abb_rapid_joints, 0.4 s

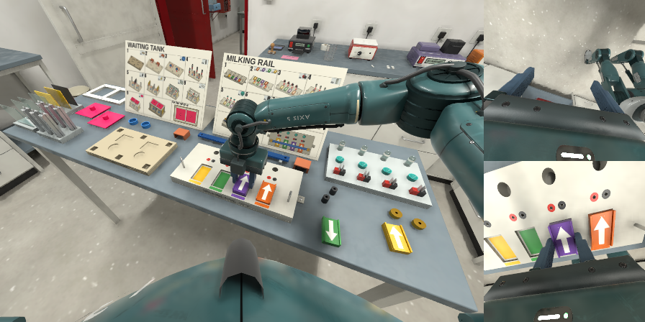R joints 96 13 -108 90 -84 73 97, 446 -5 52, 0 0 -100, -37 -93 0, 39. L joints 94 115 -72 127 -78 108 2, 217 471 206, 0 0 -100, -19 -98 0, 110. Torso joints 404. Base. Head 0 45. Camera 110 0 474, 70 0 -71, 0 -100 0
T_ROB_R: MoveAbsJ [96.0,12.7,-108.2,90.1,-83.9,73.3,97.5], vmax, fine, tool0;
T_ROB_R: g_MoveTo 39.2;
T_ROB_L: MoveAbsJ [94.0,114.8,-72.3,126.7,-78.3,108.2,2.5], vmax, fine, tool0;
T_ROB_L: g_MoveTo 110.0;
Set_torso [404.0];
Set_base [0.0,0.0,0.0];
Set_head [-0.1,45.3];

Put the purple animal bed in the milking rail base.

T_ROB_R: MoveAbsJ [95.3,12.6,-108.6,90.0,-84.6,72.8,97.6], vmax, fine, tool0;
T_ROB_R: g_MoveTo 29.4;
